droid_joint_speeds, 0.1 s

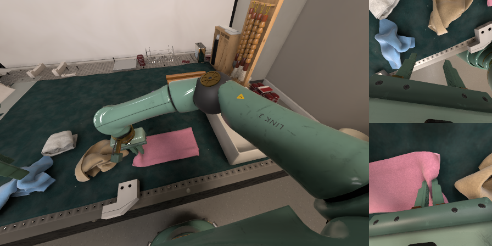R joints 100 -16 -112 67 124 -90 -74, 452 111 820, 0 -10 -99, -3 99 -10, 9. L joints 95 82 -68 128 145 -129 55, 372 359 999, 0 0 -100, -62 -78 0, 60. Torso joints 259. Base. Camera 174 -17 1290, 63 -15 -76, -22 -97 0

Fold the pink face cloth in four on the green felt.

[0.00, 0.00, 0.00, 0.00, 0.00, 0.00, 0.00, 0.95, 0.00, -0.01, 0.00, 0.00, 0.00, 0.00, 0.01, 0.46, 0.000, 0.000, 0.000, 0.00]
